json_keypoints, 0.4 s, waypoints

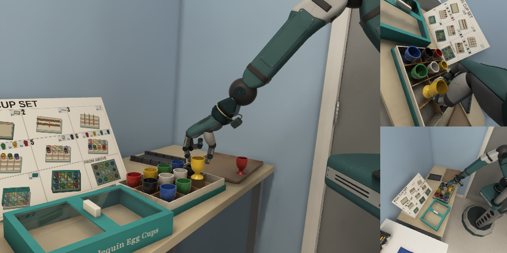R 331 476 116, 16 -5 -98, 30 96 0, 22, tips 15 20 124, 15 71 125, 7 44 63. Base. Camera -521 615 354, 98 -13 -16, -12 -99 6
{"arm": {"points": [310.8, 482.2, 234.5, 324.2, 455.4, 116.3, 336.8, 496.0, 116.2], "thumb": [15.1, 20.4, 124.2], "index": [14.7, 71.4, 125.4], "middle": [6.6, 44.3, 62.9]}, "base": [0.0, 0.0, 0.000]}

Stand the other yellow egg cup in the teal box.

{"arm": {"points": [309.8, 480.5, 188.9, 325.6, 460.9, 70.7, 333.8, 487.2, 70.7], "thumb": [16.0, 32.8, 122.0], "index": [16.2, 58.9, 123.0], "middle": [6.6, 43.8, 63.5]}, "base": [0.3, 0.0, 0.000]}
